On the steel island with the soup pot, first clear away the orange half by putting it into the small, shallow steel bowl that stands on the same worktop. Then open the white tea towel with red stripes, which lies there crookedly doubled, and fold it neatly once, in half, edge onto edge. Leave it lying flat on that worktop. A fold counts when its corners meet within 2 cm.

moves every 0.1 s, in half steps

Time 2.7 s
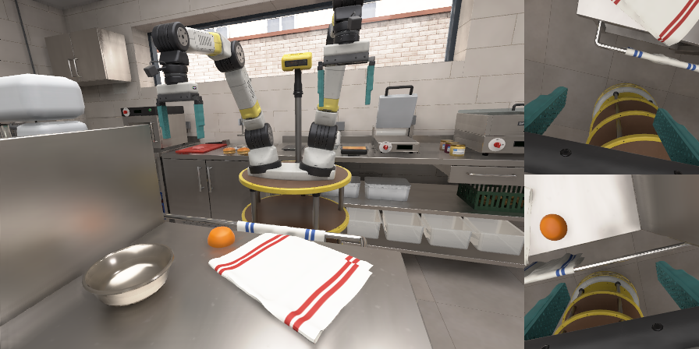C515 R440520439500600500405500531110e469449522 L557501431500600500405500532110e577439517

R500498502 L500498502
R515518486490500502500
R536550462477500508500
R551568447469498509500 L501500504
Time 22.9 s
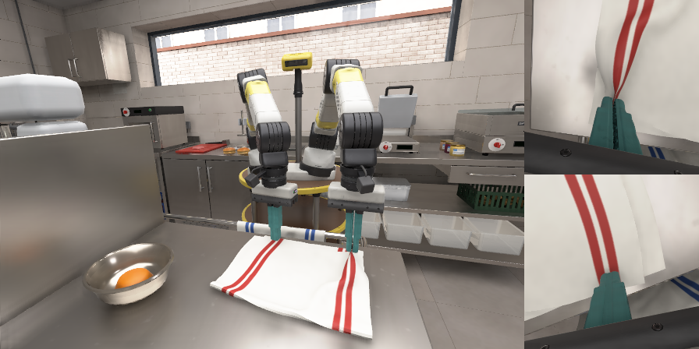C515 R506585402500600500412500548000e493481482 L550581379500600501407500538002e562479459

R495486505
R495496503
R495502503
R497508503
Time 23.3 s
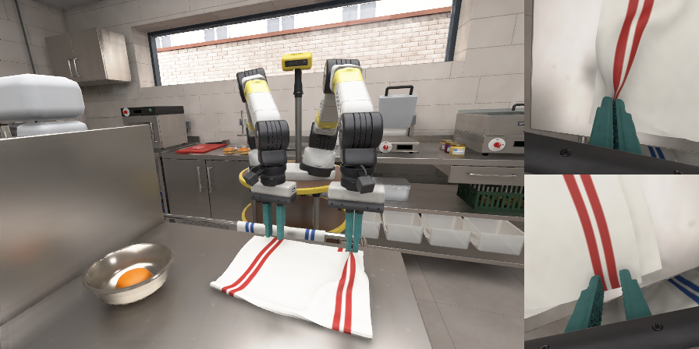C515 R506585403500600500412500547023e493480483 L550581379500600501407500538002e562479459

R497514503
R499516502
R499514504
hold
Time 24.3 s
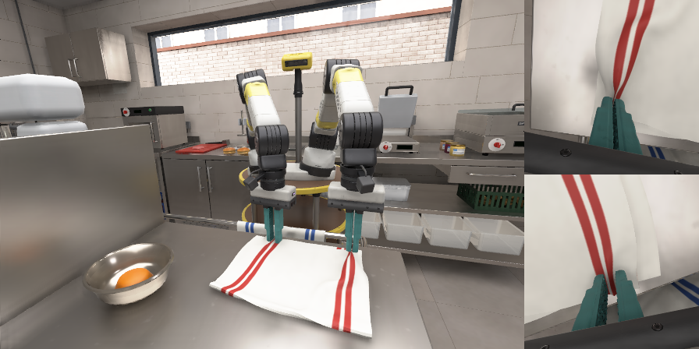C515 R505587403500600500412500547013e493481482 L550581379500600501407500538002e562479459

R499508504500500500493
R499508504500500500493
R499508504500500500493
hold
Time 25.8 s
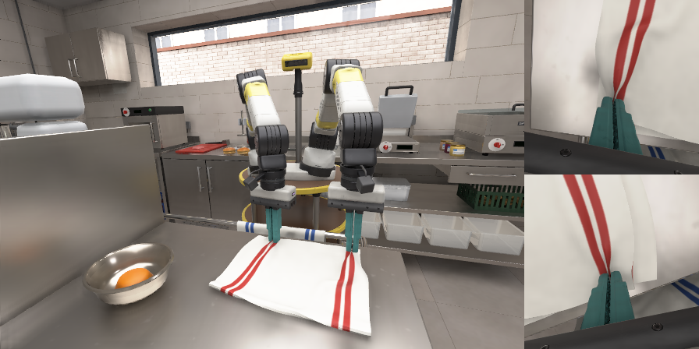C515 R505587403500600500412500547002e493481482 L550581379500600501407500538002e562479459

R502478493
R503462489
R503456489
R503470495
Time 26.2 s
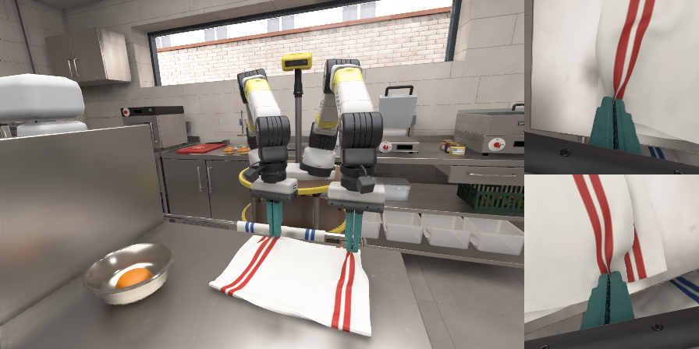C515 R506581400500600500412500547002e493481482 L550581379500600501407500538002e562479459

hold
hold
hold
hold
hold
R499498502
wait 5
R496492499498500500500 L496492499496500501500
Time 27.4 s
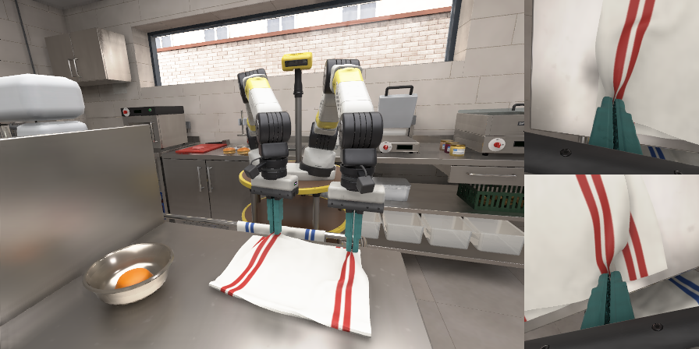C515 R506580400500600500412500547002e493481482 L549581379500600500407500538002e562479459

R478462478488496503500 L486460483488498503500
R459428456476490504500 L474424467479498505500
R449412449470488505500 L465408459473498507500
R449414449470488505500 L465408457473498507500
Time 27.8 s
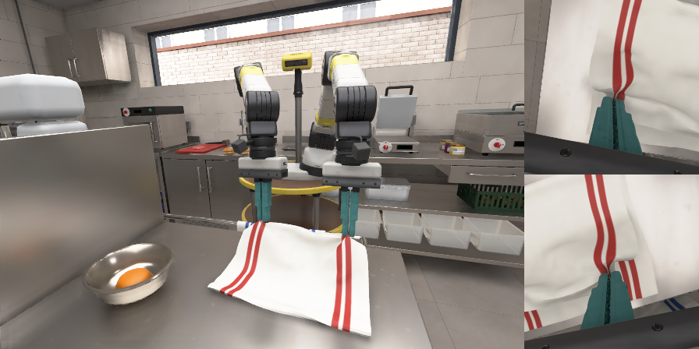C515 R498565390498598483409505541002e490475486 L544566371496599484407502536002e562472464

R451416442470488505500 L466412451473496507500
R452422436468488506500 L466418444471496507500
R457434430466492506500 L466430436469498507500
R464446428464498505500 L469442431468500506500
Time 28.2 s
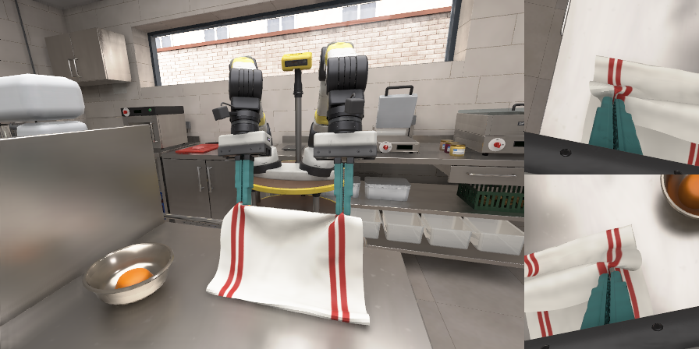C515 R488549375496592460406510532002e486471490 L536549358491593464406505534002e560468468

R467456424464500505500 L470456427466500506500
R467464422464500505500 L469464423466500506500
R467480422462500503500 L470478419467500508500
R469494421462500503500 L470494417465500508500
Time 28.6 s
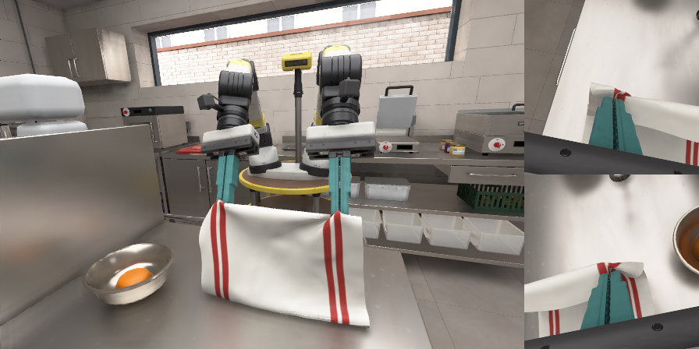C515 R481543357493577437406516529002e485474488 L529543340487581443406507532002e558472465

R471514423464500505500 L472514418466500506500
R470532425466500504500 L474532424468500506500
R471546429468500504500 L475546430470500505500
R472552433470502503500 L476550434472500505500
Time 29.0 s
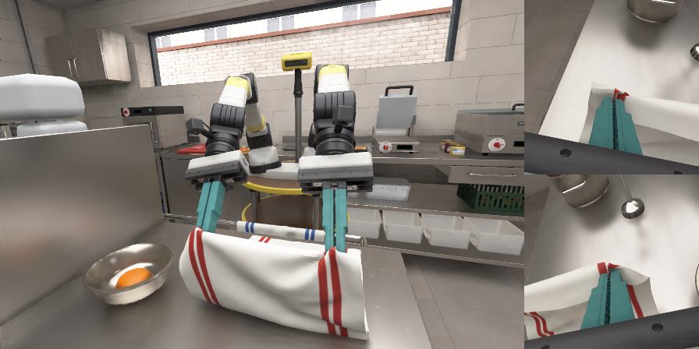C515 R475551340491560421405519525002e484484481 L523551323483566427405510531002e554482458

R474554436470502503500 L476552434473498507500
R474554436470500503500 L478554435473498507500
R474554436467500502500 L478554435472500505500
R475550440469500501500 L480548441474500504500
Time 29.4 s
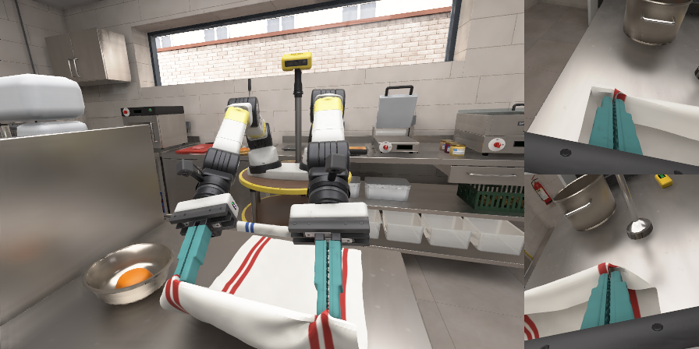C515 R469562325490541409405522520002e485503472 L517562308481550416405511528002e550500450

R486532466482500502500 L490530465482500502500
L498510492
L503498505498498500500
hold
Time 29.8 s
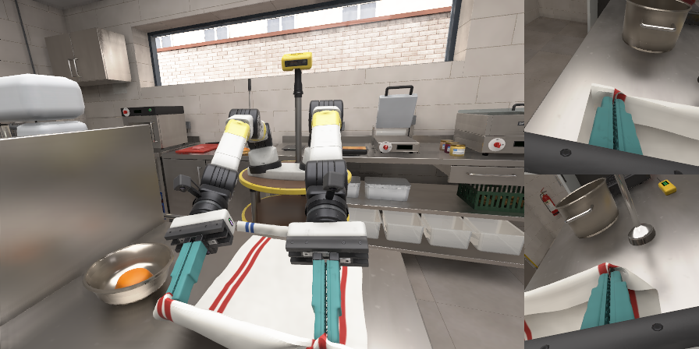C515 R468565322490537407404522519002e485512470 L516564305480545413405512527002e549508448

hold
hold
R502494508 L504494507502500500500
R510468535512500497500 L514468534512500497500
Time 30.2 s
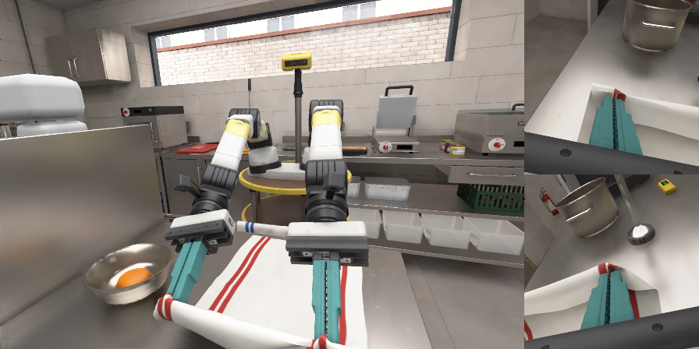C515 R468565323490538408405522519002e485512470 L517564306481547414405511528002e549508448

R521438563524502496500 L523438562521500495500
R527422580532500496500 L529422577527500492500
R528426582534500496500 L531426577531500491500
R527428578534500496500 L526428576531500493500
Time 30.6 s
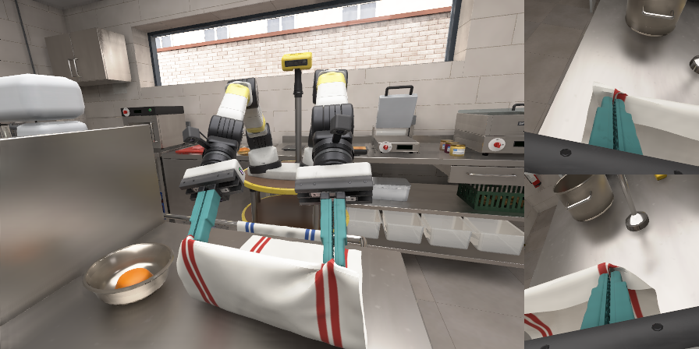C515 R474548339491557418405521524002e485487479 L523548321483563424405511530002e553486456

R527430580534500496500e485438539 L529430577531498493500
R529440588534500498500e488448536 L531440585531500493500
R528456592536500497500e497458532 L532454591533500492500
R532484591538500495500 L535482592535500492500
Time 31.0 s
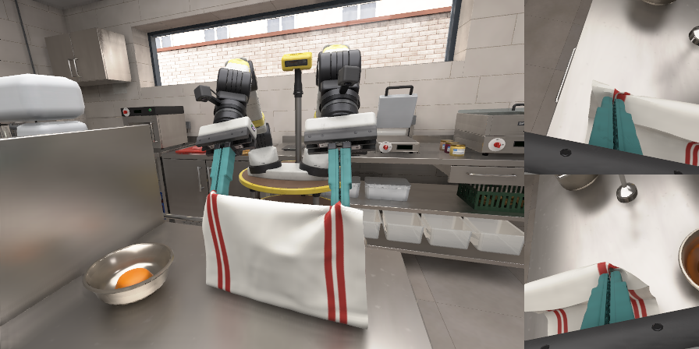C515 R481537357493575435406516529002e484473488 L529537339487579441406508532002e557472465

R530510590538500495500 L532508589537500491500
R529530586538500497500 L531528587535500492500
R529540586538500497500 L531540585535500492500
R529552588538500497500 L531550585533500492500
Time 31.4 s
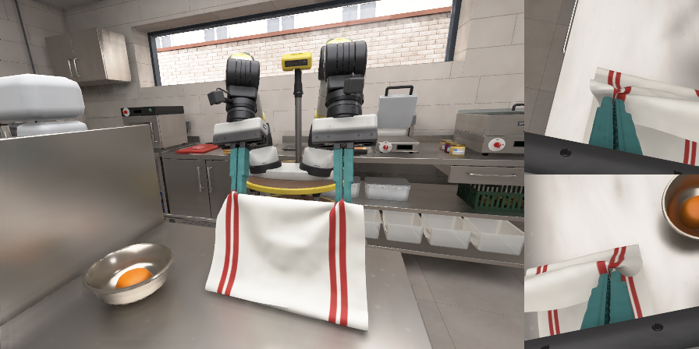C515 R488544375496590458406511533002e485469491 L536544357492592463406505534002e560468468

R529562588536500495500 L531562587531500493500
R529572586536500495500 L531572585531500493500
R528578582536500497500 L529576579531500493500
R525578570531500499500 L525576568527500493500
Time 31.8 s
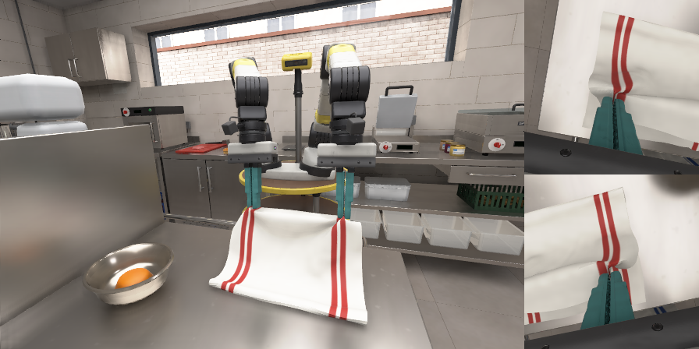C515 R494560392498598482406505535002e486470490 L543560374496599484406502535002e562467469

R520574559522498499500 L522570558521500495500
R515570552520500497500 L518568551518500496500
R513566544518500498500 L515564544515500494500
R507542527 L508540527
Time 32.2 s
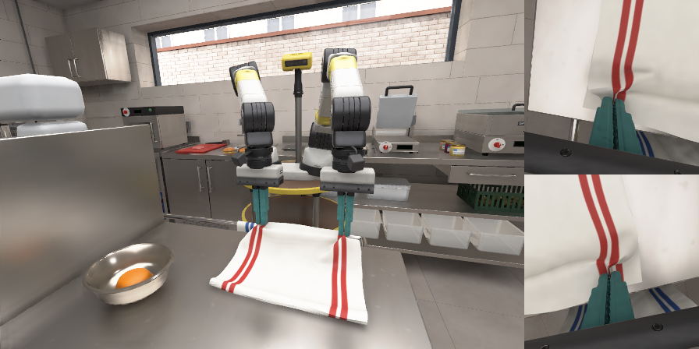C515 R498575402500600495406502535002e487474487 L546575384500600496406501535002e562470466

R501512512504500499500
L501496504500500500500
R499498502
hold
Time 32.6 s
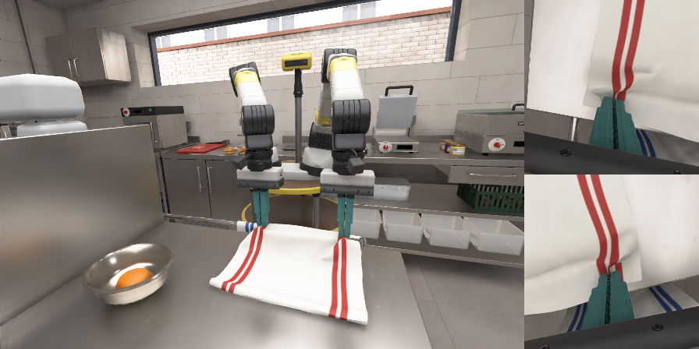C515 R498575402501600496406502535002e486475487 L546575384499600497406501535002e562470466

hold
hold
R500506508505500513500 L502506508502500500500
R501512512512502524500 L503514512
R501514514515502529500 L505516511504502499500
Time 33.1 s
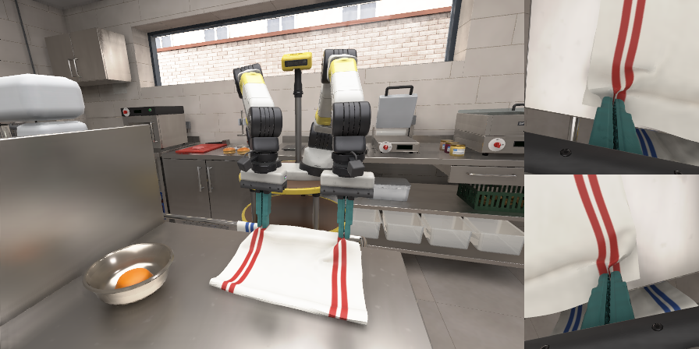C515 R498577403492600500407493535002e491477485 L547577385500600498406500535002e562470466

R501516514513500528500 L503516512504502499500
R501524514508500515500 L503524514
R501532514501500498500 L503532514
R498532511494500485500 L502532510500500500500
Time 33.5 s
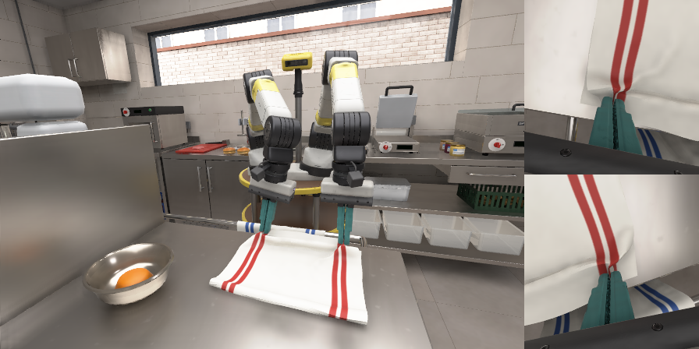C515 R499582405482598507408481535002e497481482 L547582387500600500407500535002e562472465

R498528507491500478500 L501528506
R499520502490500476500 L500520500
R498514499493500481500 L498514499
R498506499495500489500 L498506499
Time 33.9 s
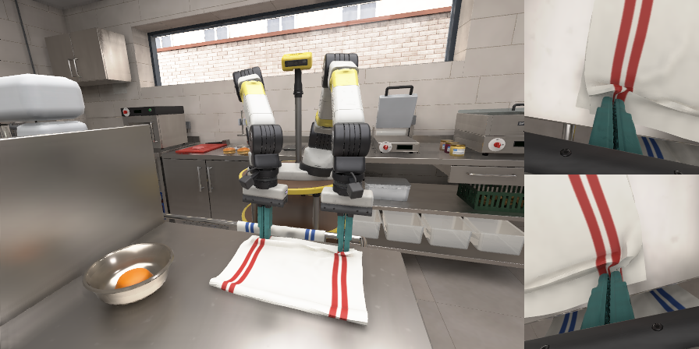C515 R499587405497600501407497536002e489479483 L547587388499600500406499535002e562474463

hold
hold
hold
R497492503507500513500 L498496500501500504500
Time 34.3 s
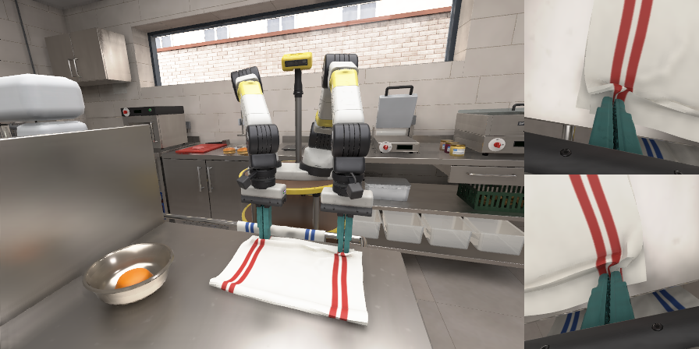C515 R499587405499600500406499535002e488479484 L547587387500600500406500535002e562474463

R497480505512500526500 L498490500504500509500
R499470502512500534500 L501488504505500511500
R497466503513500536500 L499490506505500511500
R496472501513500536500 L499492506503500512500
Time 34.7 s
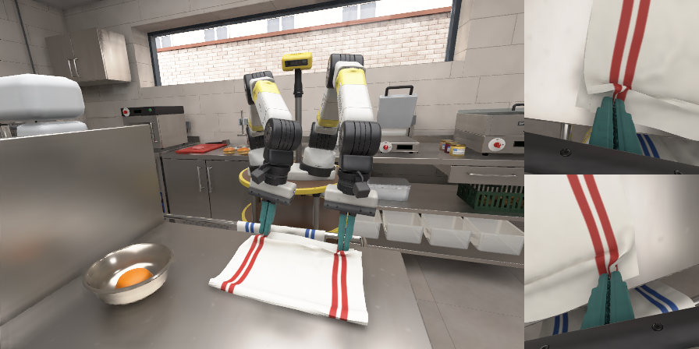C515 R498582405477597509409475534002e500484481 L547586388492600504407491535002e566475462

R498480500512500532500 L501494504503500512500
R499488502507500521500
hold
R495498505500500502500 L499496502500500500500
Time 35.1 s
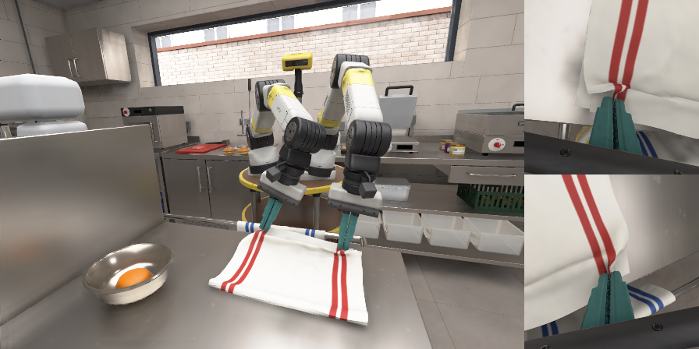C515 R499579405462592514414460533002e508490478 L547586388487599505407486535002e569475462

hold
hold
R498512509 L503498503500502500500
R503524514 L505498505
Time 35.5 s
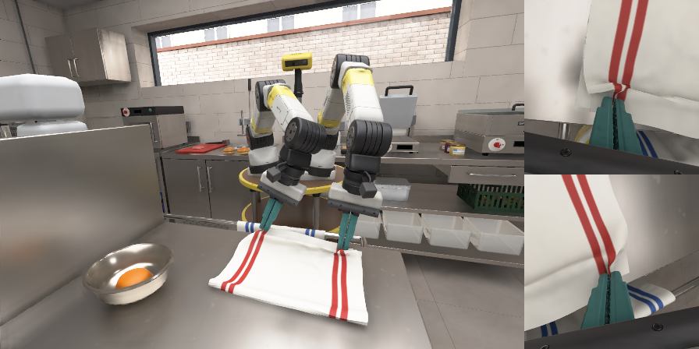C515 R499580405462591515415459532002e508490478 L547586388486599505408485535002e569476461

R512524507 L505498505
R518518498 L503498505
R517516494495500489500 L501500504499500496500
R511512495490500476500 L499500502496500493500
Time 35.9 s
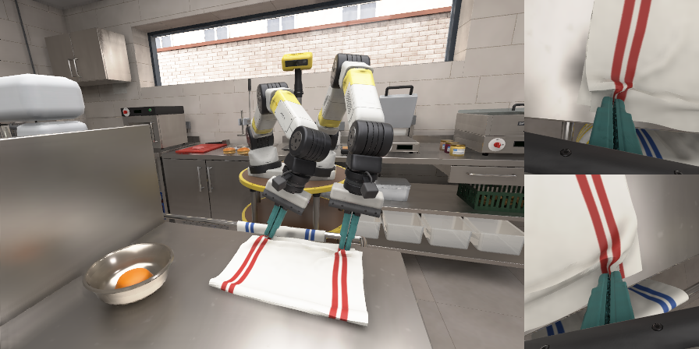C515 R502585405464592514414462533002e509491477 L548586388487599505407486535002e569475462

R499508502488500466500 L497500503495500489500
R490506511487500464500e420456517 L497500503495500487500
R484506512487500464500 L499502502495500487500
R484504512488500468500 L499502502495500487500
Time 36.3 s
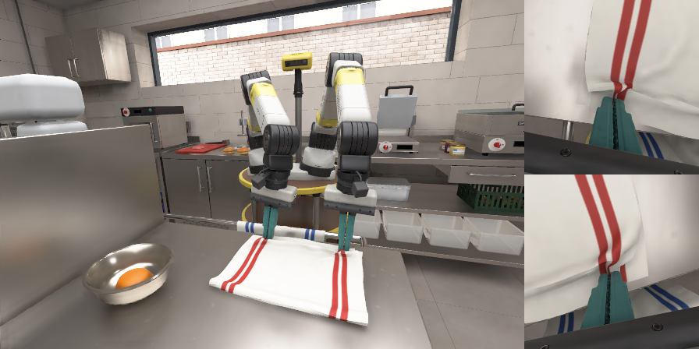C515 R501587406489599505407488535002e494481482 L548587388496600502407496536002e564474463

R490504509491500478500 L499504502
R493504506495500487500 L500504502
hold
R497506503 L500500502
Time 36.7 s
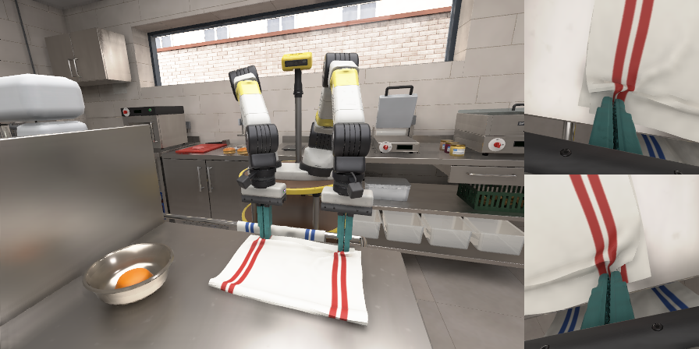C515 R499587407500600500407500536002e486478484 L548587388499600501407499536002e562474463

hold
hold
R491474496 L494470493500500498500
R484444485499498502500 L488440484498500499500
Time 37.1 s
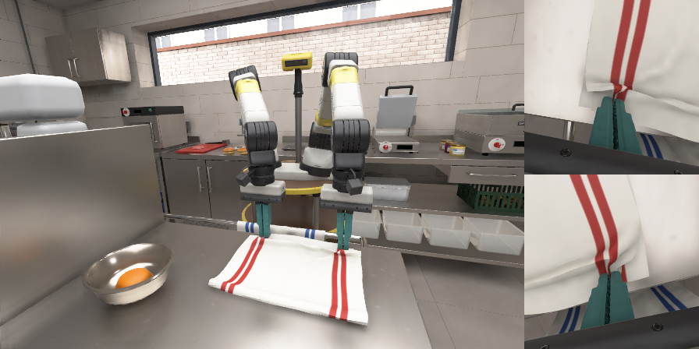C515 R498583405500600500406500535002e486478485 L547583387500600500407500536002e562473463

R478426470492498502500 L485424471492500500500
R478426458486500501500 L481424457486500501500
R475422446480500503500 L479420445480500503500
R471416437476500504500 L476418436478500503500
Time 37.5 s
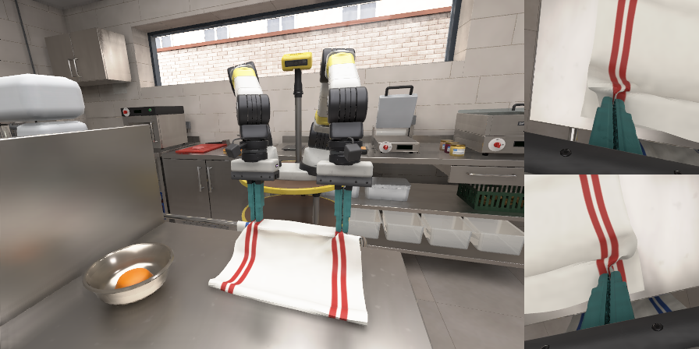C515 R494567395499599488406503535002e485475487 L542566377498599489407502535002e561470466

R472416433474500504500 L473416432477500506500
R469418429474500504500 L473418430475500506500
R471424429472500505500 L474424428472500505500
R471432429470500505500 L473432428472500505500
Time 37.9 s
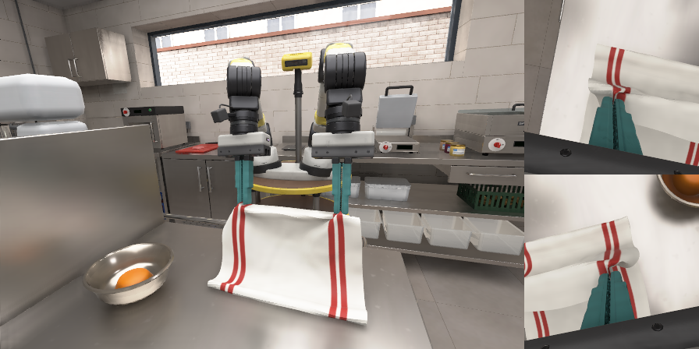C515 R488550379496595469406507533002e485474488 L536550361494596471406505535002e559470467

R468442427466500504500 L473444428471500507500
R468452425466502504500 L472454426469500507500
R469464423464502505500 L472462425466500506500
R469472421462500505500 L471472423466500506500
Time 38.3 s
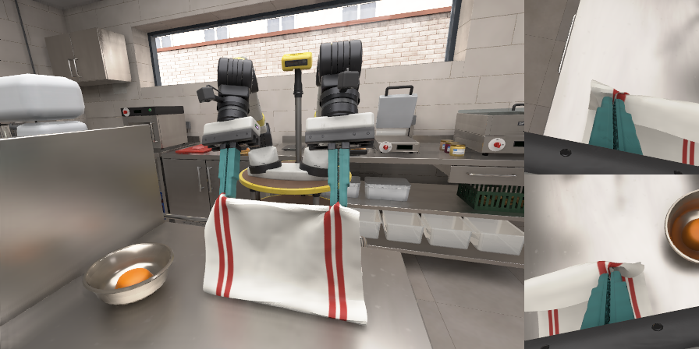C515 R482541362494584447406513531002e484475487 L530540344489586451406507534002e557473465

R467482424464500505500 L471484423466500506500
R470490425464500505500 L472490425465500506500
R471498429462500505500 L474498428465500506500
R476502442468500504500 L480500441471500507500
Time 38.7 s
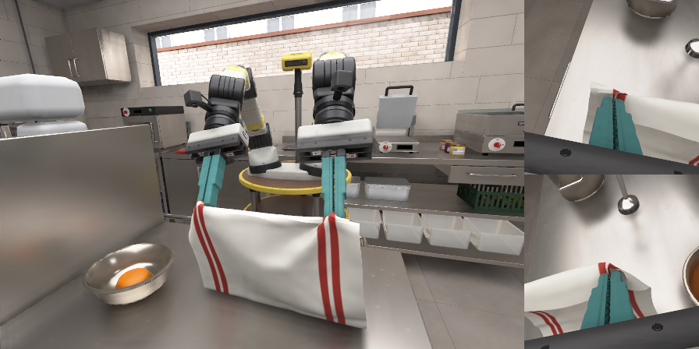C515 R475539346491568427405517527002e483480484 L524539328485572432406510532002e555478461

R493506489492500502500 L497506486492500502500
R511510538517502502500 L515510537514500499500
R522506567529502501500 L525510568526500496500
R526512576535502502500 L528512575530500495500
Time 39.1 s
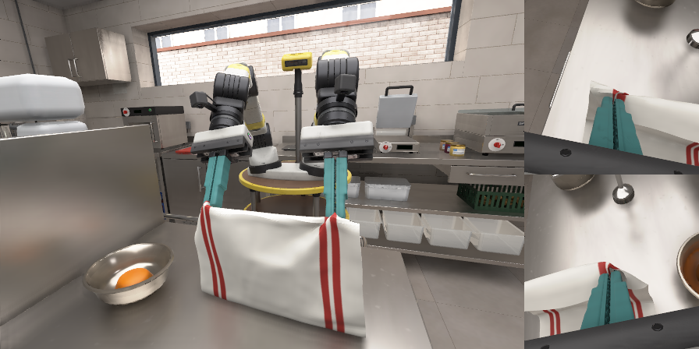C515 R478541353490576436405513530002e484478485 L527541335485578439406507533002e556476462

R525514576535502502500 L526514576532500494500
R525516576535502502500 L529514577534500494500
R525518576537502501500 L529520577534500494500
R524524574538502503500 L526528576534500494500
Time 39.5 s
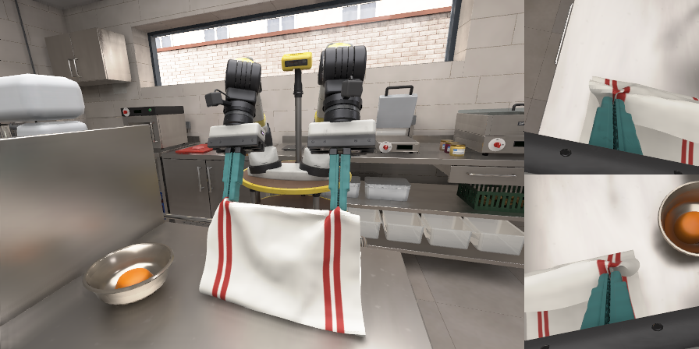C515 R484545369489590458406504533002e487475487 L532545351488591459406503534002e559472465

R521536571535502508500 L526538572532502496500
R519546570534504514500 L523544569529502499500
R517554564533506517500 L521552563525502502500
R514558558531504517500 L520558559525500502500
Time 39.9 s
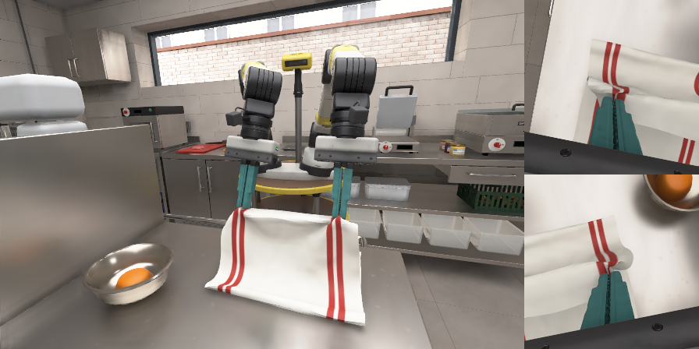C515 R488556383479596481407487534002e494478484 L537555365487597478406496535002e562471465

R511556555529504520500 L517560555525502502500
R509556555529506520500 L513558554523502503500
R511554553527506520500 L515556552521502503500
R508554550526508523500 L514554550522502505500
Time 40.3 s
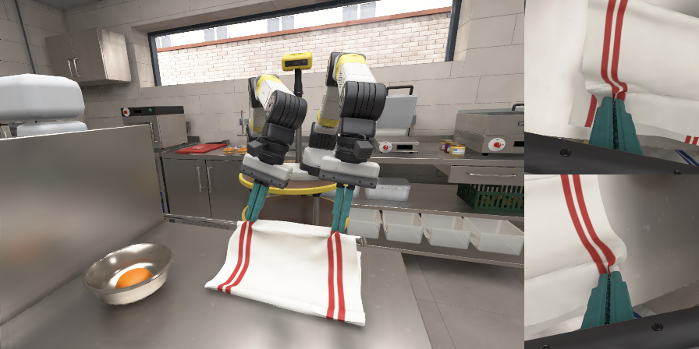C515 R491568394465594502412466533002e502486479 L540568376484599495407487535002e565474463

R508552550526508523500 L514554548522502505500
R505548546526506521500 L511552545519504504500
R501530531515504513500 L507532529511502502500
L505510513504500501500
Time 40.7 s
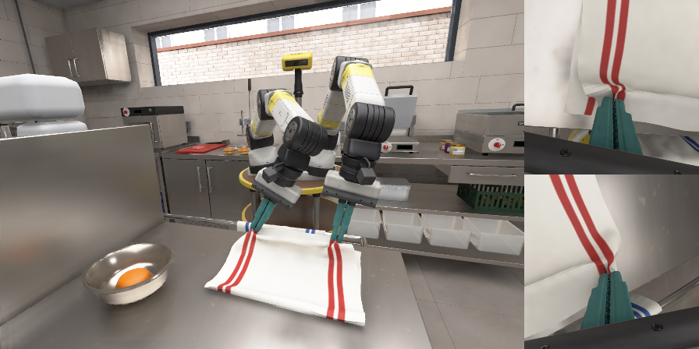C515 R493576401455588517418452531002e509497475 L541576382481598506408480535002e568477460

hold
hold
R496516519501502506500 L500504510502502501500
R498530533504504509500 L500510516503504503500
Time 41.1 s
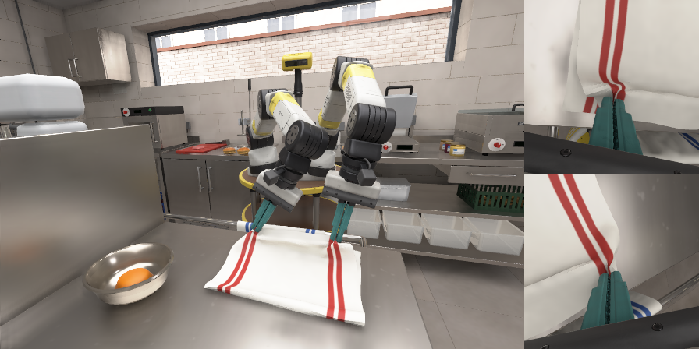C515 R493579403453586518419450531002e510497475 L541577384480598508409478535002e569478460

R502532533 L504512516
R506528525e496496501 L507510511500500498500
R508522515495500489500e480484503 L512510507494500485500
R512516505490500476500e465470508 L517510504490500474500
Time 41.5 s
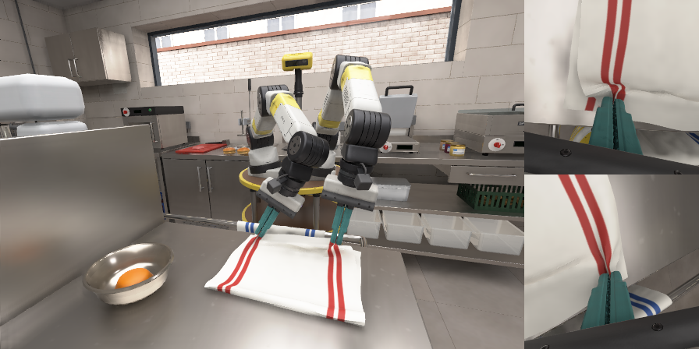C515 R496585407457589517418453532002e510494476 L542580385486599506408484536002e568477461

R511510502488500468500 L519508504489500470500
R508508498486500466500 L520508506490500474500
R506506499486500466500 L516514508494500483500
R502504501485500464500 L511520512
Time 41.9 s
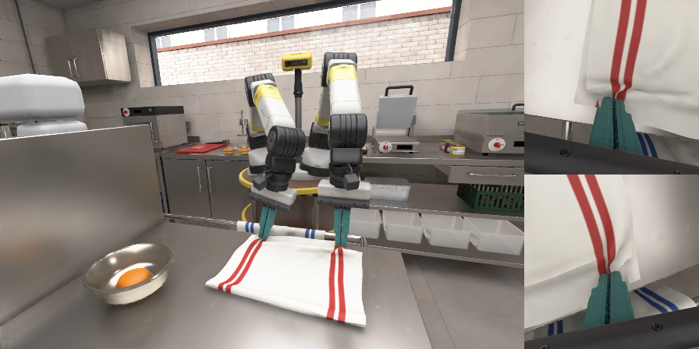C515 R498587406480598508409478536002e499485480 L546583387500600501407500537002e561473463

R500502500485500464500 L507522513
R498502500488500466500 L503520512
R499502502491500478500 L501516506
R499502502495500489500 L501514504
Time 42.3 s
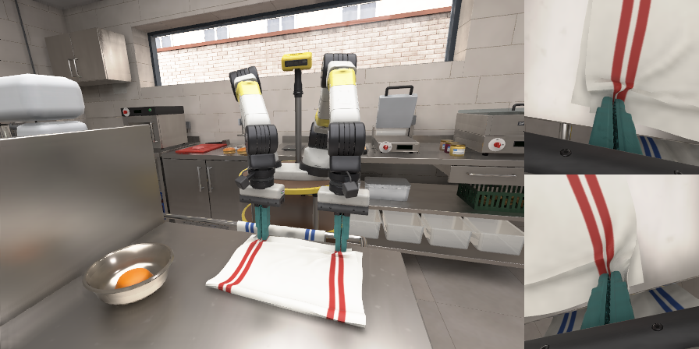C515 R498587406499600501407499537002e487479484 L546587388501600500407500536002e561474463

hold
hold
hold
R499502502498500499522 L503502503500502500522
R497504503 L504502501
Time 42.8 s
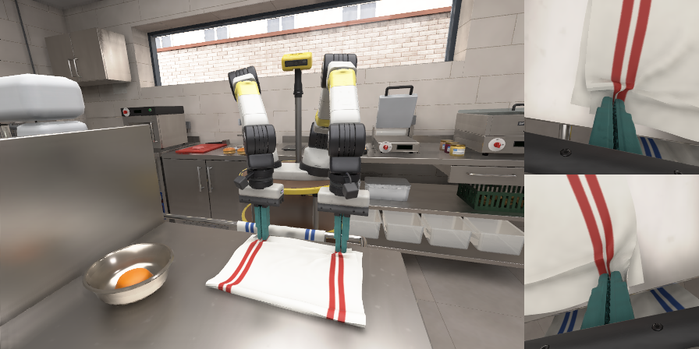C515 R498587406500600500407500537002e486478484 L546587388500600500407500537002e561474463

R495502503 L506502501
L508502500
R496502501 L506502501
R497502503 L502502501
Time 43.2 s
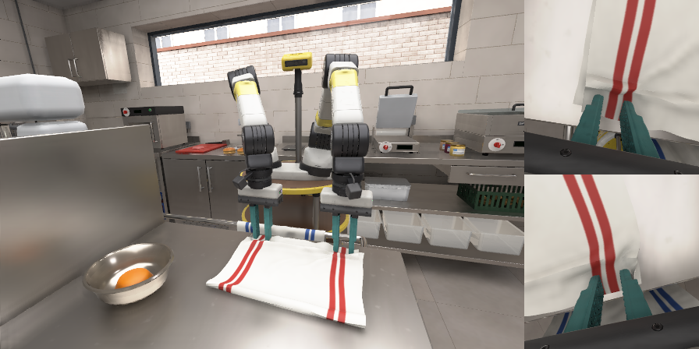C515 R497587407500600500407500537023e485478484 L548587387500600500407500537024e562475462

R497502503500500500500
L501502504
hold
hold
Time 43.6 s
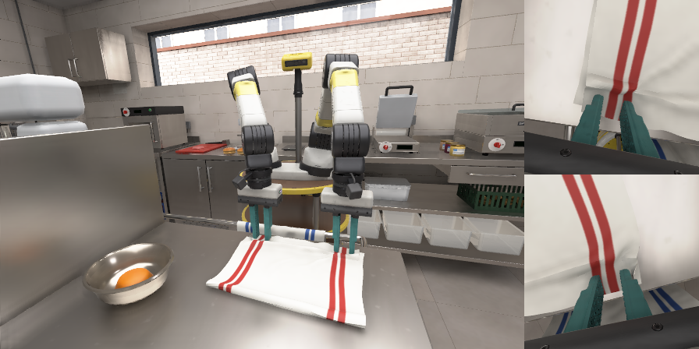C515 R497587407500600501407500537024e485478484 L548587387500600500407500537024e562475462

R499472502 L499472504
R497440505500500500540 L499442506500500500540
R500418510498500500540 L499420513500500500540
R500412518498500500540 L501412520500500500540
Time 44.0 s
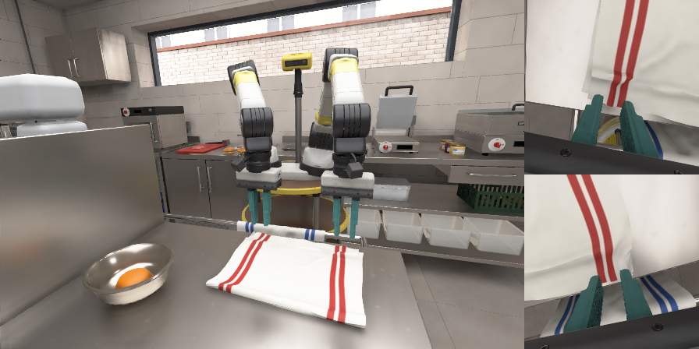C515 R497575408500600500407500537034e485473488 L548575389500600500407500537024e563470466

R500408525500500500540 L502408524500500500540
R500414525500500500540 L502414524500500500540
R502448516500500500540 L500448516500500500540
R499482506502500500540 L499482506500500500540
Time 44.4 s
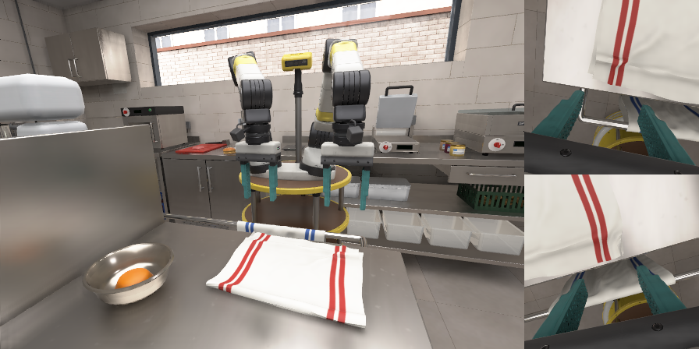C515 R497560412500600500407500537064e485465496 L548560392500600500407500537081e565461474

R498498500502500500540 L499500502502500500540
R499500502500500500540 L499500502
R501498504500500500523
hold
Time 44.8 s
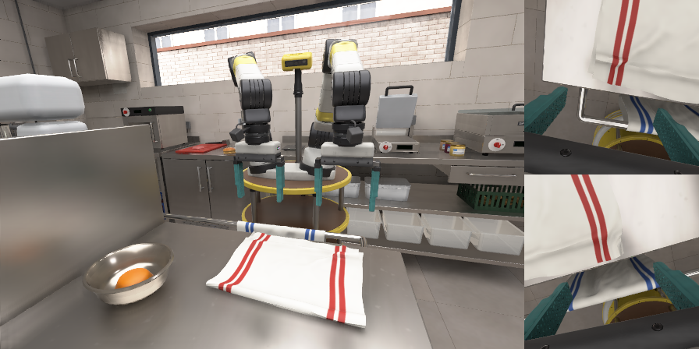C515 R497560412500600501407500537106e485465495 L548560392500600500407500537110e565462474

hold
hold
hold
hold
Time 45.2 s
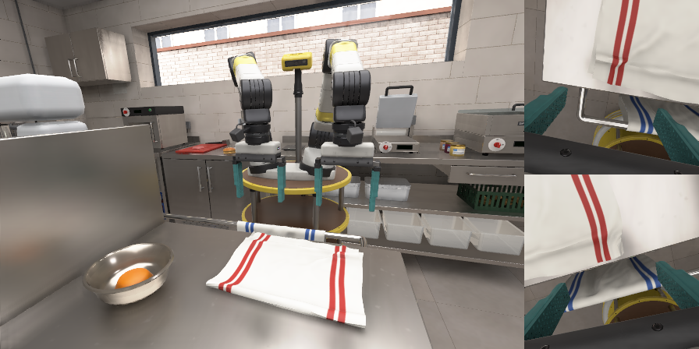C515 R497560412500600501407500537110e485465495 L548560392500600500407500537110e565462474

hold
hold
hold
hold
